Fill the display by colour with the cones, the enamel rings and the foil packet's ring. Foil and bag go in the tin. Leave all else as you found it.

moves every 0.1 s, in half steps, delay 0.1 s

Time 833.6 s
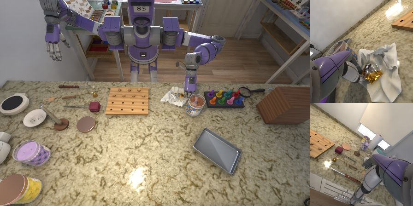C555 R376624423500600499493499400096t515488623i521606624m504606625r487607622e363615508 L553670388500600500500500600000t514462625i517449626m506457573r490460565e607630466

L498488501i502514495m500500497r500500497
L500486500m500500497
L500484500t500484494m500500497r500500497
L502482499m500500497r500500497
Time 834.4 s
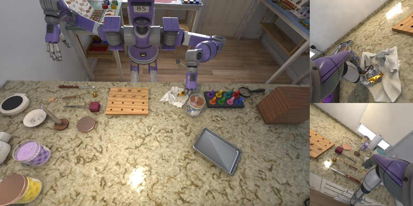C555 R376624423500600499493499400096t515488623i521606624m504606625r487607622e363615508 L553666388500600500500500600000t514462625i517449626m506456565r490459558e607629465

Lm500499498r500499499
L502500499m500499499
L507500501r500499499
L517502502r500499499
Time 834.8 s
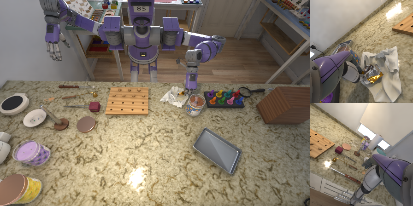C555 R376624423500600499493499400096t515488623i521606624m504606625r487607622e363615508 L553666388500600500500500600000t514462625i517449626m506455563r490458556e607629465

L526504506
L533504507
L540502508
L543500509
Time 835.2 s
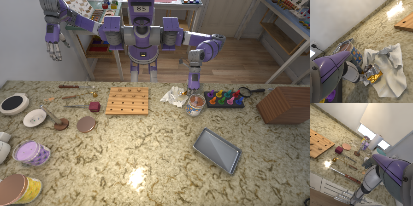C555 R376624423500600499493499400096t515488623i521606624m504606625r487607622e363615508 L558666389500600500500500600000t514462625i517449626m506455563r490457555e608629470

L544500510
L546502510
L546502510
L542502507
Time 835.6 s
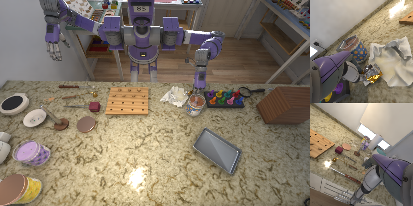C555 R376624423500600499493499400096t515488623i521606624m504606625r487607622e363615508 L567666391500600500500500600000t514462625i517449626m506455563r490457555e609628478

L534502504
L527502504
L522500502
L514500501
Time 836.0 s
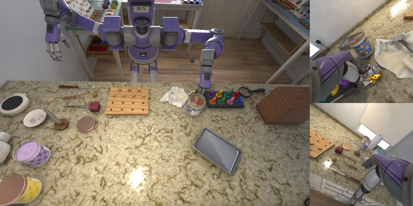C555 R376624423500600499493499400096t515488623i521606624m504606625r487607622e363615508 L575667392500600500500500600000t514462625i517449626m506455563r490457555e609627484

L505500502
hold
hold
L498494501
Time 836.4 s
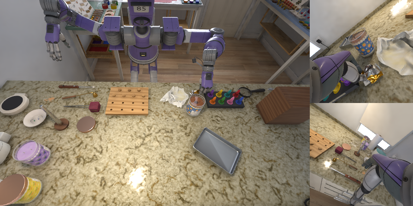C555 R376624423500600499493499400096t515488623i521606624m504606625r487607622e363615508 L577667393500600500500500600000t514462625i517449626m506455563r490457555e609627485

L496488500
L491482500
L487482500
L484482500
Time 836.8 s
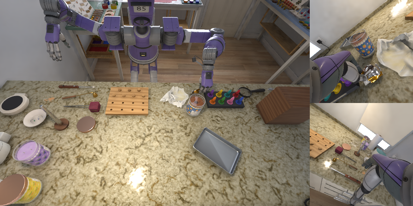C555 R376624423500600499493499400096t515488623i521606624m504606625r487607622e363615508 L576665393500600500500500600000t514462625i517449626m506455563r490457555e609627484

L481484499
L481486499
L483488498
L484488500
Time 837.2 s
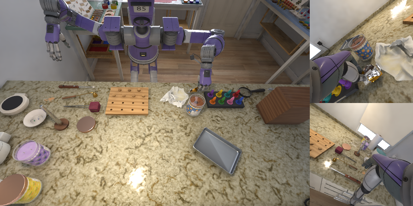C555 R376624423500600499493499400096t515488623i521606624m504606625r487607622e363615508 L572661393500600500500500600000t514462625i517449626m506455563r490457555e609627482

L484490500
L488494499
L490496498
L495496498
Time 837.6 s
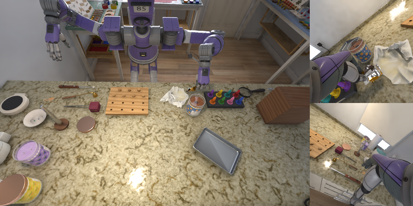C555 R376624423500600499493499400096t515488623i521606624m504606625r487607622e363615508 L569659393500600500500500600000t514462625i517449626m506455563r490457555e609627479

hold
hold
hold
L506502499
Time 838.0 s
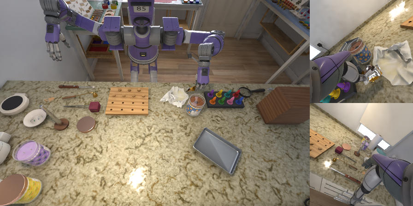C555 R376624423500600499493499400096t515488623i521606624m504606625r487607622e363615508 L568659392500600500500500600000t514462625i517449626m506455563r490457555e609627479

L512502498
L521504500
L526508502
L530512500
